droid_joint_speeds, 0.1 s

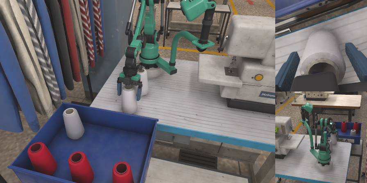R joints -43 15 131 -1 78 6, 250 229 89, 16 12 -98, 60 -80 0, 76. Camera 537 800 610, -39 -68 -62, -86 51 -1

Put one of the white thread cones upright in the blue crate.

[0.00, 0.01, 0.03, 0.00, 0.00, 0.00, 0.01]
